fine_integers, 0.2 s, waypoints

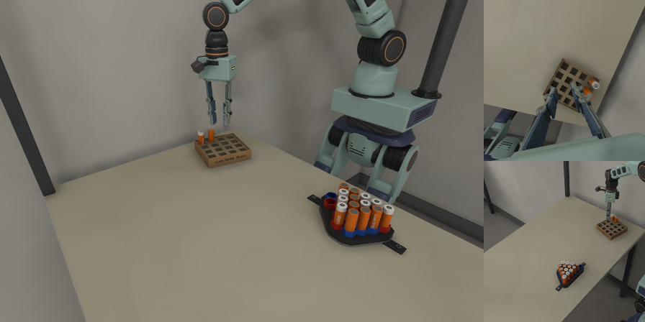R 520 -210 147, 0 0 -100, 52 -86 0, 32. Base. Camera 978 472 462, -54 -68 -50, -78 62 0
51983,-21039,14691,-30232,-8396,10,3199,0,0,0

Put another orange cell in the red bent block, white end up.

52993,-26252,14073,-30302,-8412,-23,3199,1,-1,-1
